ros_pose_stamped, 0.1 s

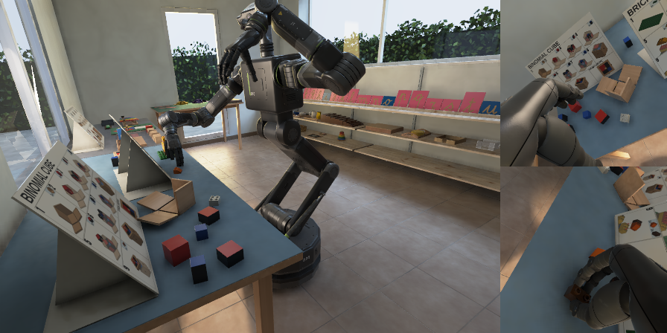R 482 -111 759, 0 0 -100, 21 98 0, 14, tips 16 32 124, 24 62 125, 6 60 126, -10 40 66, -22 39 60. L 377 342 1127, 0 0 -100, -100 0 0, 96, tips 15 12 123, 21 -106 124, 4 -106 125, -13 -107 122, -28 -104 102. Base. Camera 793 1081 1146, -48 -81 -34, -85 53 -6
right_pose: {position: {x: 0.4824, y: -0.1113, z: 0.7593}, orientation: {x: -0.108, y: -0.994, z: 0.002, w: 0.002}}
right_gripper: {position: 0.0142}
right_thumb: {thumb_x: 0.0155, thumb_y: 0.0318, thumb_z: 0.1245}
right_index: {index_x: 0.0237, index_y: 0.0621, index_z: 0.1252}
right_middle: {middle_x: 0.0060, middle_y: 0.0599, middle_z: 0.1259}
right_ring: {ring_x: -0.0097, ring_y: 0.0400, ring_z: 0.0663}
right_little: {little_x: -0.0216, little_y: 0.0392, little_z: 0.0598}
left_pose: {position: {x: 0.3771, y: 0.3423, z: 1.1269}, orientation: {x: -0.708, y: 0.707, z: 0.000, w: 0.003}}
left_gripper: {position: 0.0960}
left_thumb: {thumb_x: 0.0150, thumb_y: 0.0120, thumb_z: 0.1231}
left_index: {index_x: 0.0211, index_y: -0.1057, index_z: 0.1242}
left_middle: {middle_x: 0.0040, middle_y: -0.1062, middle_z: 0.1253}
left_ring: {ring_x: -0.0125, ring_y: -0.1069, ring_z: 0.1215}
left_little: {little_x: -0.0281, little_y: -0.1044, little_z: 0.1022}
base: {forward: 0.0000, left: 0.0000, turn_left: 0.000}

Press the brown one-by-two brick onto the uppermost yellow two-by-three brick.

right_gripper: {position: 0.0109}
right_thumb: {thumb_x: 0.0146, thumb_y: 0.0308, thumb_z: 0.1245}
right_index: {index_x: 0.0237, index_y: 0.0581, index_z: 0.1252}
right_middle: {middle_x: 0.0060, middle_y: 0.0589, middle_z: 0.1249}
right_ring: {ring_x: -0.0097, ring_y: 0.0400, ring_z: 0.0666}
right_little: {little_x: -0.0214, little_y: 0.0393, little_z: 0.0598}
left_pose: {position: {x: 0.3773, y: 0.3424, z: 1.1268}, orientation: {x: -0.708, y: 0.707, z: -0.001, w: 0.003}}
base: {forward: 0.0002, left: 0.0001, turn_left: 0.000}
